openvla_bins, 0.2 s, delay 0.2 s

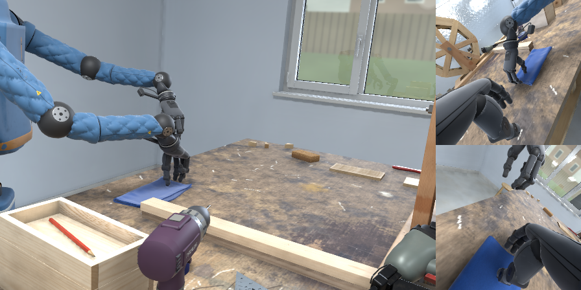R -147 112 1374, -8 97 22, 43 -17 89, 42, tips 17 17 123, 26 76 124, 6 76 124, -13 40 67. L -178 -29 1536, -7 97 22, -58 -22 79, 42, tips 17 -17 124, 26 -76 125, 6 -76 125, -13 -41 67. Camera 453, 7 -97 -22

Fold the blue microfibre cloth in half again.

128 129 128 128 128 128 113 128 128 129 128 128 128 128 128 128 128 128 128 128 128 128 128 128 128 113 128 128 128 128 128 128 128 128 128 128 128 128
